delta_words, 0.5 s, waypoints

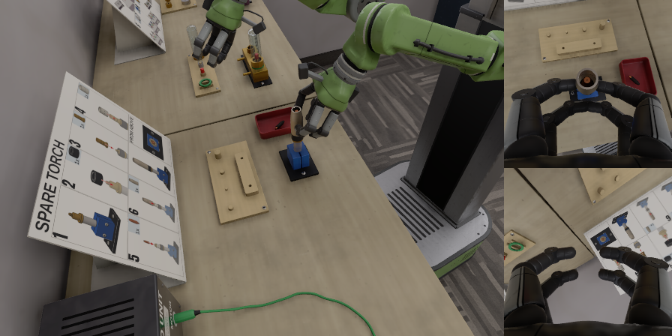R -157 430 711, -52 82 -23, -16 -36 -92, 30, tips 19 -23 131, 18 23 131, -18 23 130, -18 -23 131. L 46 523 561, -56 83 -2, -4 0 100, 20, tips 17 16 130, 18 -20 130, -18 -5 130, -18 5 131. Base. Camera 640, -9 75 65, 99 12 0

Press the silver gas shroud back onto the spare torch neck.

R left 1 tipright 1 open 1t500499500m500500500r500500500 L down 16 tipaway 0 close 15t502480485i496532478m500529474r500471473 B500500500
